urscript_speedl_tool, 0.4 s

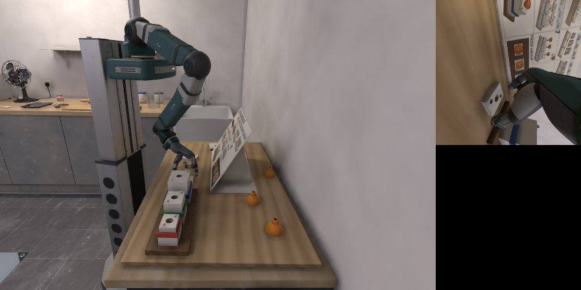R -129 475 883, 4 76 -65, 100 0 6, 50, tips 16 2 125, 15 92 126, 6 43 75. Base. Camera 528, 1 36 93, 100 -2 0

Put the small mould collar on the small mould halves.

speedl(in_tool([0.030, 0.000, 0.034, -0.01, -0.02, 0.00]), a=5)
rq_move(121)
set_thumb([0.000, 0.000, 0.000])
set_index([0.000, 0.000, 0.000])
set_middle([0.000, 0.000, 0.000])
set_base([0.000, 0.000, 0.000])
